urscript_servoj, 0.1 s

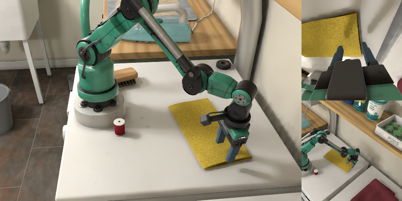R joints 39 46 130 7 97 -49, 302 -219 889, -3 17 -99, 18 -97 -17, 46. Camera 59 -775 1428, 9 82 -57, 99 -11 1
servoj([0.6822, 0.7943, 2.2684, 0.1152, 1.6998, -0.8574])
rq_move(101)

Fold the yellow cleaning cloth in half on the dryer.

servoj([0.6829, 0.8155, 2.2811, 0.1150, 1.6994, -0.8576])
